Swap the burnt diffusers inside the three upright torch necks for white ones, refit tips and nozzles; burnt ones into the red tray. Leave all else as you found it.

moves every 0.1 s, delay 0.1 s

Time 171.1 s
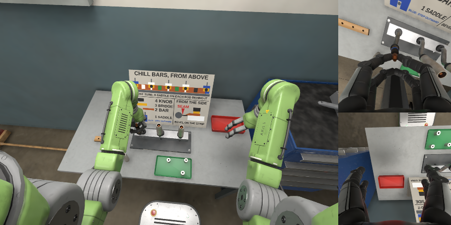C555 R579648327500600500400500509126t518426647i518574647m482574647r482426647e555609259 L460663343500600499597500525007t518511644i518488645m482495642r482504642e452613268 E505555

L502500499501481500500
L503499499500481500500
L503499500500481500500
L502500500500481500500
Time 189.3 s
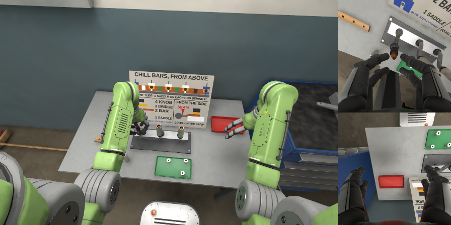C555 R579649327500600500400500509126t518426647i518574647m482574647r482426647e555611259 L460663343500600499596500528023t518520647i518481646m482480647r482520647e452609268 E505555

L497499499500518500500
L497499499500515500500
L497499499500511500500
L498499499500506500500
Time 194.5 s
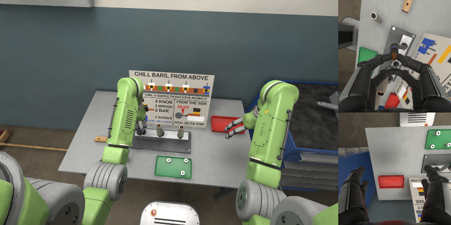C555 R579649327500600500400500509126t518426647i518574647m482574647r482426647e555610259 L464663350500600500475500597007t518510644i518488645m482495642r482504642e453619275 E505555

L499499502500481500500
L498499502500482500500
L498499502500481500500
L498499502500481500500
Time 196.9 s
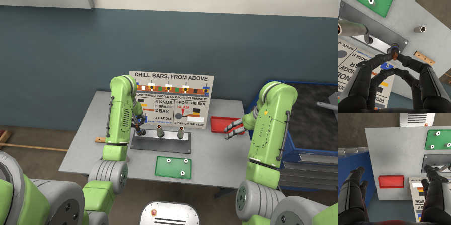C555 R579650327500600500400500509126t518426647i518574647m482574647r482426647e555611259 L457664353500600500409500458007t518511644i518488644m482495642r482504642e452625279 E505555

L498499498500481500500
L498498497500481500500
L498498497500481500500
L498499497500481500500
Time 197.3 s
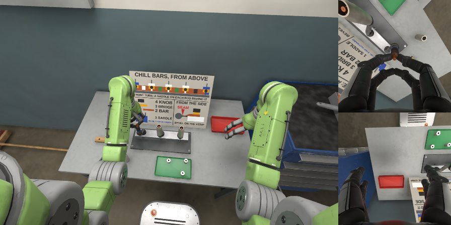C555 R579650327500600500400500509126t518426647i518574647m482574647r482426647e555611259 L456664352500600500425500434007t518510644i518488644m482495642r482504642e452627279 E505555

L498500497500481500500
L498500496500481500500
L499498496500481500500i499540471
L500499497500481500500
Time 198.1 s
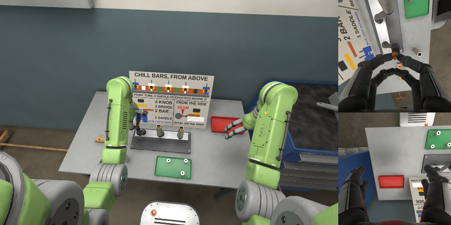C555 R579650327500600500400500509126t518426647i518574647m482574647r482426647e555611259 L454664350500600500473500404006t519511645i518489644m482495642r482504642e451629278 E505555

L499499496500481500500t500485494i499521490m500515493r500485493
L500499496500482500500t500483492i499524488m500517491r500482490
L500499496500482500500t500482491i499524487m500518489
L500499496500481500500t500480490i499526486m500521488r500479488
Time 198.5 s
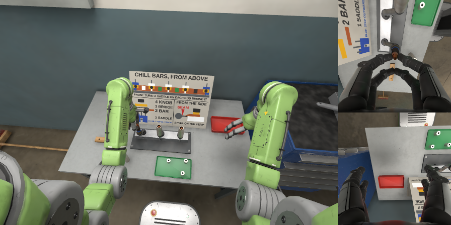C555 R579650327500600500400500509126t518426647i518574647m482574647r482426647e555611259 L454664349499600500502500400008t519512646i518489645m482494643r482505643e451629277 E505555

L500499495500481500500t500478488i499529483m500523486r500477485
L500499495500481500500t500475486i499533480m500527483r500473482
L500499495500481500500t500474484i499535477m500529480r500471479
L501499496500482500500t500472483i499537475m500531478r500469478
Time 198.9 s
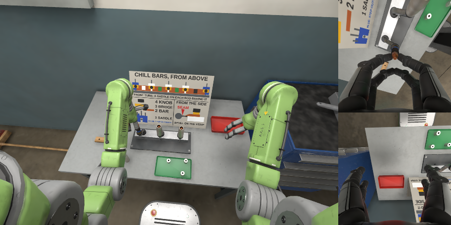C555 R579650327500600500400500509126t518426647i518574647m482574647r482426647e555611259 L454664347499600500531500405007t519511645i518489645m482495643r482505643e451629275 E505555

L501499497500485500500t500471482i499539473m500533476r500467476
L501499497500489500500t500477487i499533480m500527483r500473483
Lt500483491i499525486m500519489r500481489
Lt499489495i500517491m500519490r500481490
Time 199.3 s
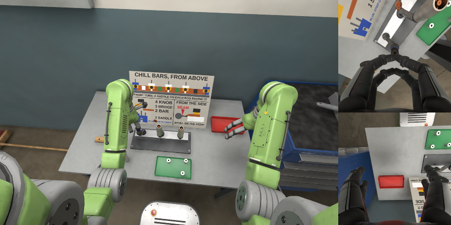C555 R579650327500600500400500509126t518426647i518574647m482574647r482426647e555611259 L454663346499600500549500413000t519505643i518496642m482495643r482505643e451629274 E505555

L500500499500500500500t499485492i500522488m500523486r500476486
L500499499t500503504i500496505m500498504r500502504
Lt500502503i500497504
Lt500500502i500499503m500500502r500500502
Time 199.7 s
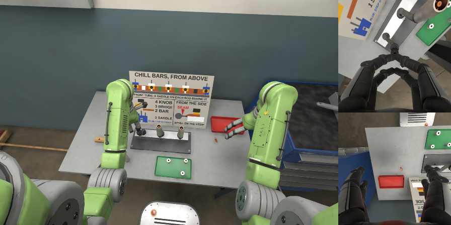C555 R579650327500600500400500509126t518426647i518574647m482574647r482426647e555611259 L454663346499600500550500413000t518507646i518494645m482493645r482506646e451629274 E505555

Lt500496500i500503501m500503500r500497500
Lt500492496i500512495m500513494r500487494
Lt500482490i500526485m500527485r500473484
Lt500473483i500537473m500538473r500462472
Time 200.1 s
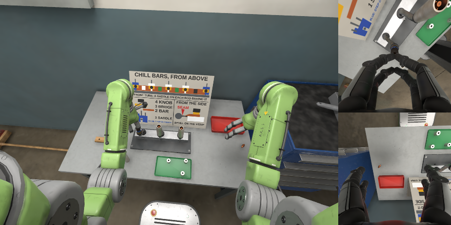C555 R579650327500600500400500509126t518426647i518574647m482574647r482426647e555611259 L454663346499600500549500413000t518506646i518494646m482494646r482505646e451629274 E505555

Lt500470479i500541466m500542466r500457465
Lt500469478i500543464m500543464r500456463
hold
hold
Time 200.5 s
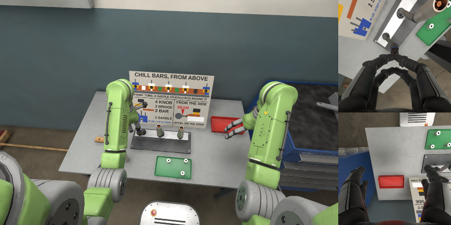C555 R579650327500600500400500509126t518426647i518574647m482574647r482426647e555611259 L454663346499600500549500413000t518504645i518495646m482495646r482504646e451629274 E505555

hold
hold
hold
hold
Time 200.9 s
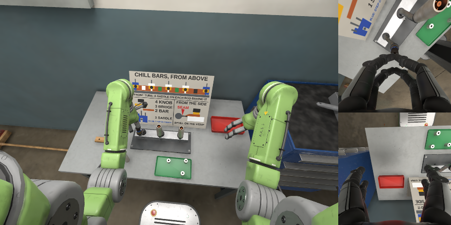C555 R579650327500600500400500509126t518426647i518574647m482574647r482426647e555611259 L454663346499600500549500413000t518504645i518495646m482495646r482504646e451629274 E505555

hold
hold
hold
hold
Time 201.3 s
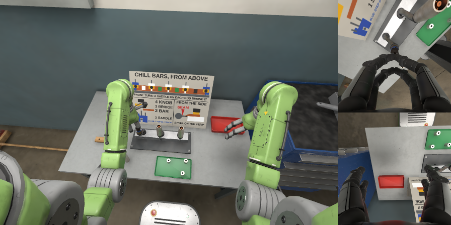C555 R579650327500600500400500509126t518426647i518574647m482574647r482426647e555611259 L454663346499600500549500413000t518504645i518495646m482495646r482504646e451629274 E505555

hold
hold
hold
hold
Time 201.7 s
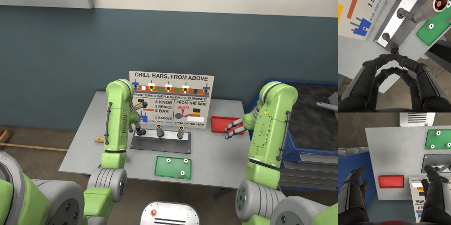C555 R579650327500600500400500509126t518426647i518574647m482574647r482426647e555611259 L454663346499600500549500413000t518504645i518495646m482495646r482504646e451629274 E505555

hold
hold
hold
L499499499500501500500
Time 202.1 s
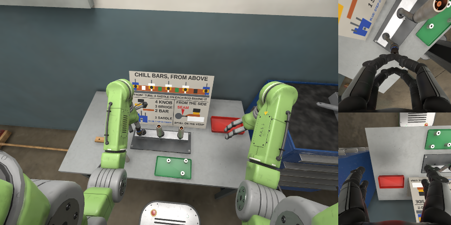C555 R579650327500600500400500509126t518426647i518574647m482574647r482426647e555611259 L454663346499600500549500413000t518504645i518495646m482495646r482504646e451629274 E505555

L499498499500502500500
L500497499500503500500
L500497498500504500500
L500495498500507500500
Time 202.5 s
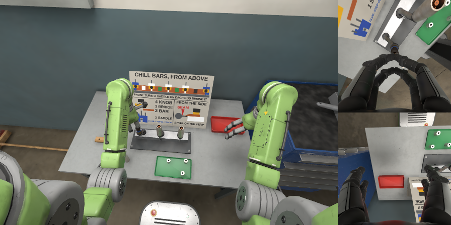C555 R579650327500600500400500509126t518426647i518574647m482574647r482426647e555611259 L454663346499600499546500411000t518504645i518495646m482495646r482504646e451628274 E505555

L500493499500508500500
L500493499500510500500
L500492499500512500500
L500490499500513500500
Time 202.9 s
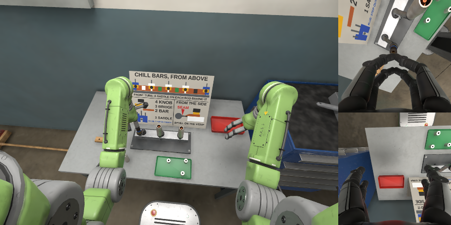C555 R579650327500600500400500509126t518426647i518574647m482574647r482426647e555611259 L454660346499600499534500406000t518504645i518495646m482495646r482504646e451626274 E505555

L500488499500515500500
L500487499500516500500
L499487500500517499500t500471479i500542465m500542465r500457464
L497487499500518499500t500480486i500531477m500532477r500468477
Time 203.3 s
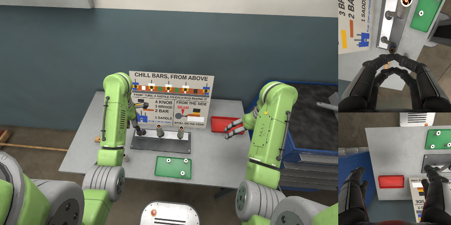C555 R579650327500600500400500509126t518426647i518574647m482574647r482426647e555611259 L455655346499600500511500401000t518504645i518495646m482495646r482504646e451621274 E505555

L495487499500518500500t500492496i500514492m500514492r500486492
L493489498500518500500t500509501i500492500m500492500r500508500
L491490498500518500500t500505502i500495501m500495501r500505501
L489493498500518500500t500509501i500490501m500490501r500510501
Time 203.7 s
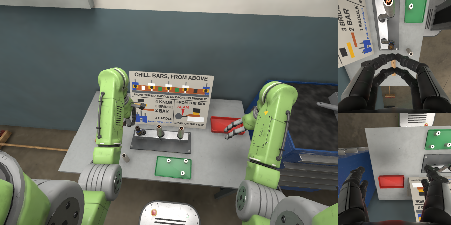C555 R579650327500600500400500509126t518426647i518574647m482574647r482426647e555611259 L452650346500600500483500401000t518508645i518493645m482492645r482507645e451616274 E505555

L487495499500518500500t500504501i500495501m500495501r500505501
L486497498500518500500t500508500i500491500m500492500r500509500
L487498498500518500500t500502500i500497500m500497500r500503500
L487499498500518500500t500507500i500493500m500493500r500507500
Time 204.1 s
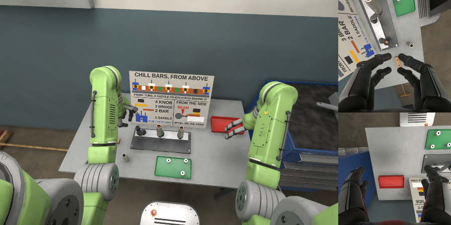C555 R579650327500600500400500509126t518426647i518574647m482574647r482426647e555611259 L447648346500600500457500410017t518517647i518484646m482484646r482516646e449612273 E505555

L486500497500518500500t500503500i500497500m500497500r500503500
L486499498500518500500t500507500i500493500m500492500r500508500
L487499498500518500500t500502500i500497500m500497500r500503500
L487498498500517501500t500507500i500493500m500493500r500507500
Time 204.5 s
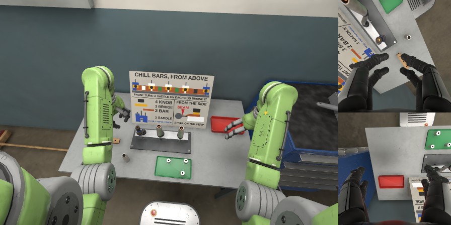C555 R579650327500600500400500509126t518426647i518574647m482574647r482426647e555611259 L441648345501600500434500425029t518522647i518478646m482478646r482522647e448611272 E505555

L488499497500517501500t500503500i500497500m500498500r500503500
L488500498500518500500t500507500i500493500m500493500r500507500
L487500498500518500500t500502500i500497500m500497500r500503500
L487499498500518500500t500507500i500493500m500493500r500507500e497501502
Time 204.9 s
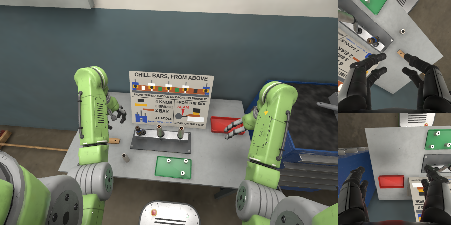C555 R579650327500600500400500509126t518426647i518574647m482574647r482426647e555611259 L436648345500600500416500446041t518528647i518472646m482472647r482528647e447609272 E505555

L487499498500518500500t500502500i500497500m500497500r500503500e497503502
L487499498500518500500t500507500i500493500m500493500r500507500e497501502
L487499498500518500500t500502500i500497500m500497500r500503500e497499501
L488500498500517500500t500507500i500493500m500493500r500507500e497499501
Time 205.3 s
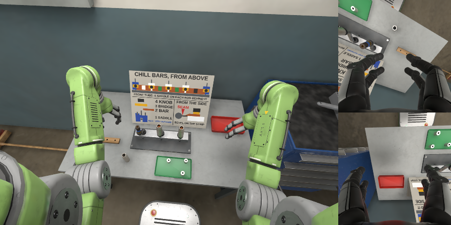C555 R579649327500600500400500509126t518426647i518574647m482574647r482426647e555610259 L430647344500600500404500471052t518534647i518466646m482466647r482534647e445608272 E505555

L489499498500515500500t500502500i500497500m500497500r500503500e497500501
L490499498500513500500t500507500i500493500m500493500r500507500
L491499499501512500500t500502500i500498500m500497500r500502500
L493499499501511500500t500507500i500493500m500493500r500507500
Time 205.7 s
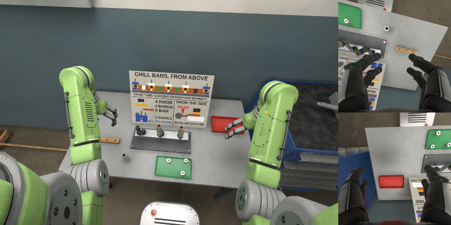C555 R579649327500600500400500509126t518426647i518574647m482574647r482426647e555611259 L425647344501600499400501493063t518540647i518461646m482461647r482539647e444608273 E505555

L494499499500509501500t500502500i500497500m500497500r500503500
L495499499500507500500t500507500i500493500m500493500r500507500
L497500498500505500500t500502500i500497500m500497500r500503500
L498500498500503500500t500507500i500493500m500493500r500507500
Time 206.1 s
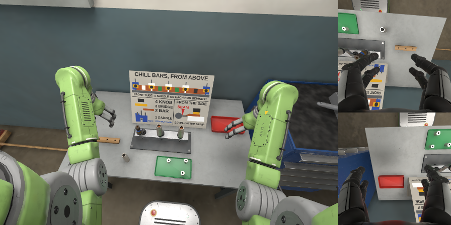C555 R579649327500600500400500509126t518426647i518574647m482574647r482426647e555611259 L423647344501600500400501506075t518545647i518455646m482455647r482545647e443607273 E505555

L499500498500502500500t500511500i500489500m500489500r500511500
L499499499t500511500i500489500m500489500r500511500
hold
hold
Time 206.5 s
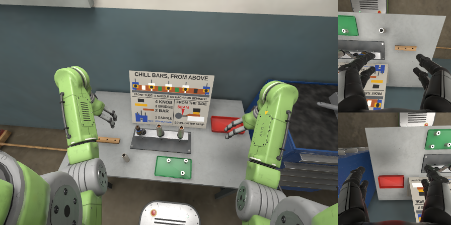C555 R579649327500600500400500509126t518426647i518574647m482574647r482426647e555611259 L422647344501600500400501509097t518557647i518444647m482444647r482556647e443607273 E505555

hold
Li500499500
E503509
E511530
E518550
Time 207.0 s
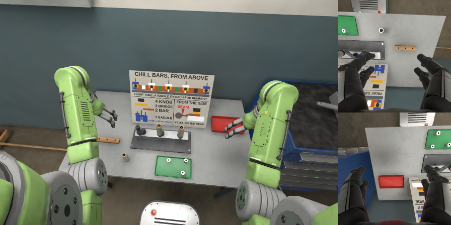C555 R580649327500600500400500510126t518426647i518574647m482574647r482426647e555610259 L423647344501600500400501509100t518558647i518442647m482443647r482557647e443607273 E505555

E520555
E515540
hold
hold
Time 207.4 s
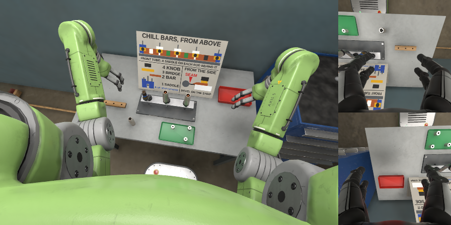C567 R586646325500600500401500517126t518426647i518574647m482574647r482426647e557607258 L431644353501600500401501516100t518558647i518442647m482443647r482557647e446604281 E509567

hold
hold
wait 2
R500500498500501500500
R501500497500502500500 L499500498500499500500t500501500m500499500r500501500
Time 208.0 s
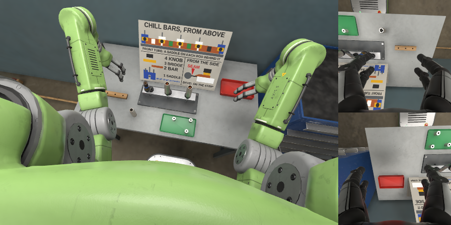C569 R587646324500600500402500518126t518426647i518574647m482574647r482426647e557607258 L432644354501600500401501517100t518558647i518442647m482443647r482557647e447603282 E510569

R502500496500503500500 L497500496500497500500
R504500495500505500500 L495500495500495500500i500499500m500499500r500501500
R505500493500507500500 L494500495500493500500
R506500491500508500500 L493500493500491500500t500501500i500498500m500499500r500502500
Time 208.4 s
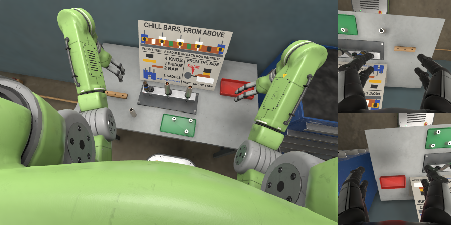C569 R588646323500600500403500523126t518426647i518574647m482574647r482426647e557607257 L431644353501600500401501513101t518558647i518442647m482442647r482558647e447604281 E510569

R508500489500510500500 L492500491500489500500
R509500488500512500500 L491501490500488500500t500502500i500498500m500498500
R510500487500514500500 L489501490500486500500
R511500486500516500500 L487501490500485500500t500502500i500498500m500498500r500502500
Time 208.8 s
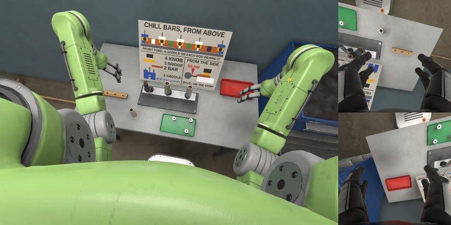C569 R592646319500600500407500537126t518426647i518574647m482574647r482426647e557608255 L428644350501600500400501497103t518560647i518440647m482441647r482559647e446605279 E510569

R513501484500517500500 L486502489500483500500
R513501483500518500500 L485502488500482501500t500502500i500498500m500498500r500503500
R513502483500519500500 L485502487500481501500
R514502483500519500500 L485502486500481500500t500502500i500498500m500497500
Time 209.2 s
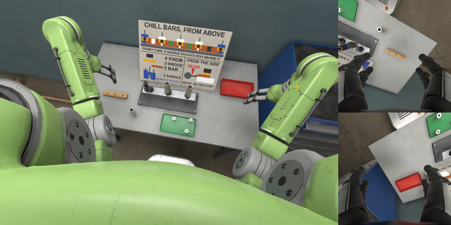C569 R597647313500600501420499560126t518426647i518574647m482574647r482426647e557610253 L422645346500600500404500472108t518562647i518439647m482439647r482561647e445607277 E510569

R514502483499519500500 L485501487500482500500
R513502483499518500500 L485501488499482500500t500501500i500498500m500498500r500502500
R513501483500518499500e499499494 L485502488499481500500t500501500
R512501483500519499500e498497494 L485502487500481500500t500502500i500498500m500498500r500502500
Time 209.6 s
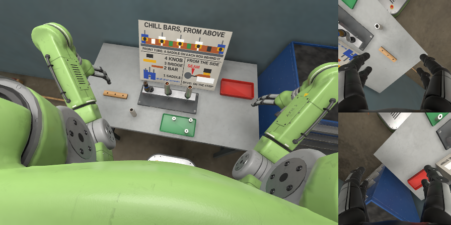C569 R603648306500600500440500580126t518426647i518574647m482574647r482426647e557612251 L415646341501600500416501446112t518564647i518437647m482436647r482563647e444609274 E510569

R513501483500519500500e500500496 L485502487500482500500e499502497
R514501482500519500500 L485502487500481500500i500498500m500498500r500502500e499500495
R514500482500518500500 L485501487500481500500t500501500
R514501482499518500500 L484501486500482501500t500502500i500498500m500498500r500502500
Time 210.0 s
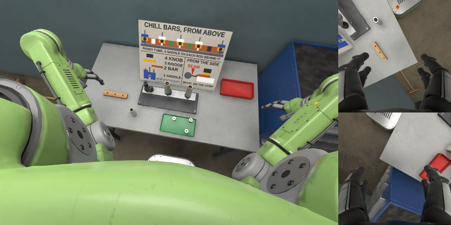C569 R609648299500600501466499594126t518426647i518574647m482574647r482426647e557612249 L408647336501600500435501424116t518566647i518434647m482434647r482565647e444610272 E510569

R514501482499519500500e501498497 L484502486500481501500
R513502482500519500500 L484503486500481500500i500498500m500498500r500502500
R512502482500518499500 L484502487500482500500t500501500i500499500m500499500e498500497
R513501482500519499500e501500498 L485502487499482500500t500502500i500499500m500499500r500502500e498499497
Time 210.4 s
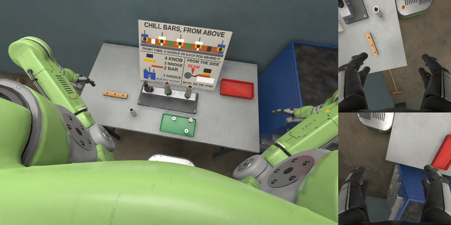C569 R615649292500600500494500600126t518426647i518574647m482574647r482426647e558612247 L401648330500600501459501409120t518568647i518432647m482432647r482568647e443612270 E510569

R514501482500519500500 L485502486499481500500i500499500e498498497
R513502483500518500500 L485501487500481500500i500498500m500498500r500501500e498499497
R514502483499518500500 L486501488500481500500t500501500
R514501483499519500500e505498499 L485501488500482501500t500502500i500498500m500498500r500502500
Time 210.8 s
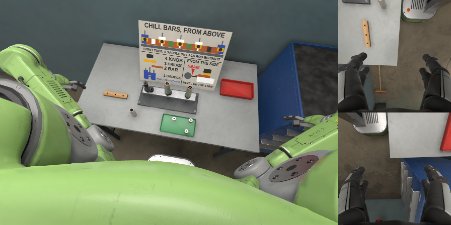C569 R621650284500600501522499597126t518426647i518574647m482574647r482426647e559613247 L394649325501600500487501401124t518570647i518430647m482430647r482570647e442612269 E510569

R514500483500519500500e504497499 L485501487500482501500t500501500i500499500
R513500483500518499500e505499499 L485501487500481500500t500501500i500499500m500499500e497499498
R513500484500517499500e505500499 L485502487500482500500t500501500e497497498
R513500485500516499500e506499499 L486502488500484500500i500499500m500499500r500501500e497499499
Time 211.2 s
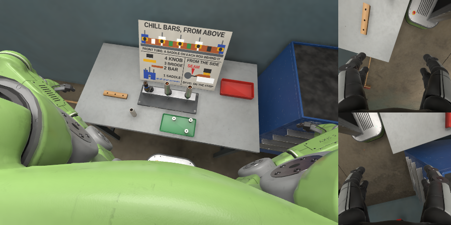C569 R627651277500600500549500587126t518426647i518574647m482574647r482426647e561612246 L388650320501600501516500401126t518572647i518428646m482428647r482572647e441612269 E510569

R511501486500515500500 L489502489500486500500t500501500e497501499
R509501488500513500500 L491501490500487501500t500501500i500499500m500499500r500501500e498500499
R508500490500511500500 L492501492500489501500e498500499
R506500491499509500500 L492500493500491500500
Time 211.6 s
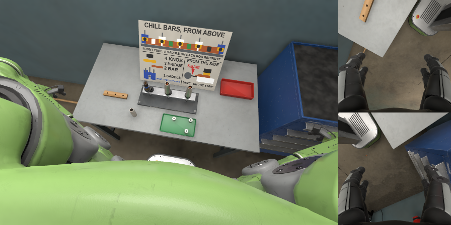C569 R632651272500600500567500574126t518426647i518574647m482574647r482426647e564612246 L383651315500600501537501407126t518573647i518427646m482427647r482573647e440612268 E510569

R505500492499507499500e501497499 L493500495500493500500
R504500494500506499500e500496499 L495501496500494500500
R502500496500504500500e500497499 L496501497500496500500
R501500497500502500500e500499500 L498500498e501497499
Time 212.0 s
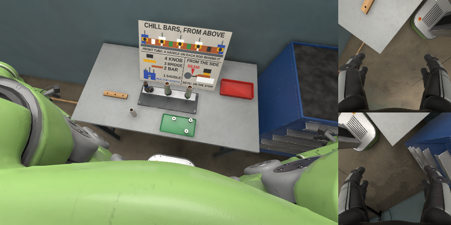C569 R634652268500600500576500565126t518426647i518574647m482574647r482426647e565612246 L380652313500600501548500412126t518574647i518426646m482426646r482574647e438613268 E510569

R501500498e500500500 L499499499500499501500e501496499
Re500499500 L500499499
L500500499500500500500
L500500499
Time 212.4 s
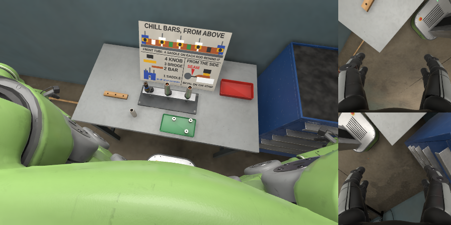C569 R635653268500600499577500564126t518426647i518574647m482574647r482426647e565612246 L379653313500600501550501413126t518574647i518426646m482426647r482574647e439613268 E510569

hold
hold
E497493
E490473
E482452
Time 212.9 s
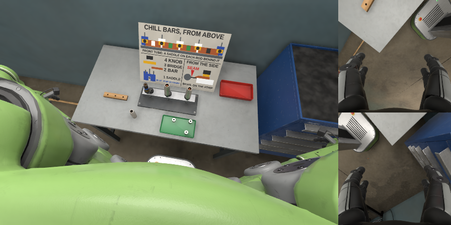C568 R635653268500600499576500565126t518426647i518574647m482574647r482426647e565613246 L379653311500600501550501414126t518574647i518426646m482426646r482574647e438613268 E510568

E480444
E484457
hold
hold
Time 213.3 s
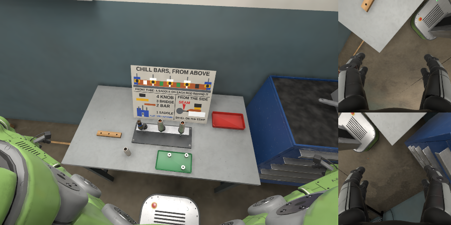C556 R632656275500600500571500570126t518426647i518574647m482574647r482426647e564616247 L374656298500600501557501418126t518574647i518426646m482426646r482574647e436616259 E505556

hold
hold
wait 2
R499500501
R499500503500499500500t500501501i500499501m500499501r500501501
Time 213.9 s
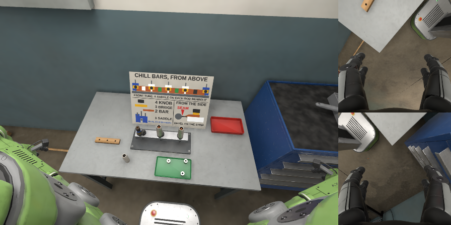C555 R632656276500600500571500571126t518426647i518574647m482574647r482426647e564616247 L373656297500600501557501418126t518574647i518426646m482426647r482574647e436616258 E505555

R497500505500498500500t500501500i500499500m500499500r500501500
R495500507500497500500i500499500m500499500r500501500
R493500511500496500500t500505501i500493502m500493502r500507502
R492500514501495500500t500501500i500499500m500499500r500501500
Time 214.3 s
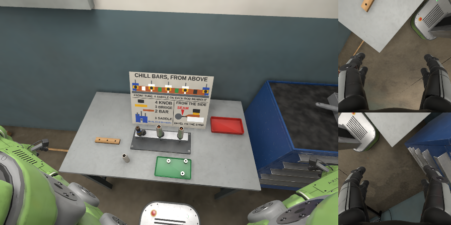C555 R630656279501600499568500573126t518427647i518572647m482572647r482428647e563616248 L373656297500600501557501418126t518574647i518426646m482426646r482574647e436616258 E505555

R490500517501494500500t500505501i500493502m500493502r500507502
R489499519500493500500t500512503i500482504m500482504r500518504
R488499522500491500500t500500499i500500499m500500499r500500499
R486500526500490500500t500508501i500488502m500488502r500512502
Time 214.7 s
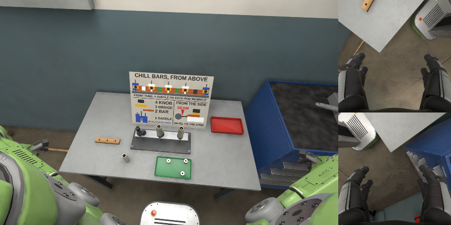C555 R625656287501600499561500580107t518437649i518560650m482560650r482440650e562616249 L373656297500600501557501418126t518574647i518426646m482426646r482574647e436616258 E505555

R484500530500489500500t500495497i500509496m500509496r500491496
R482499533501489501500t500504500i500495500m500495500r500505500
R479498535501488501500t500517501i500477500m500477500r500523500
R475498536501486500500t500501499i500502498m500502498r500498498
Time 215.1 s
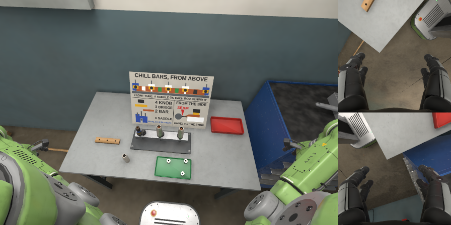C555 R618656301500600499547500588106t518438648i518559649m482559649r482441649e562616252 L373656297500600501557501418126t518574647i518426646m482426646r482574647e436616258 E505555

R471499536501485500500t500501499i500502499m500502499r500498499
R469498534501485500500t500492498i500513497m500513497r500487497
R466496530501486500500t500497499
R463495527501486501500t500500499i500503498m500503498r500497498
